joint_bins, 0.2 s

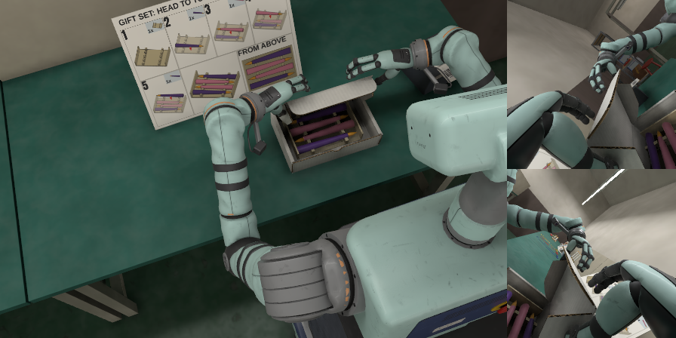R joints 28 27 -7 109 108 -76 -24, 469 -80 179, 20 59 -78, 19 76 63, 61, tips 11 2 105, 17 76 105, 3 75 105. L joints 27 13 3 113 99 -96 -13, 472 82 177, 23 -52 -83, -26 79 -56, 61, tips 12 -1 104, 18 -76 105, 4 -75 105. Torso joints 249. Base. Camera -75 312 1065, 42 -9 -90, -32 -95 -5

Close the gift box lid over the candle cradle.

131 130 126 112 167 110 103 144 129 129 127 128 128 128 128 128 128 125 131 126 126 141 124 120 146 129 127 128 128 128 128 128 128 128 128 128 128 128
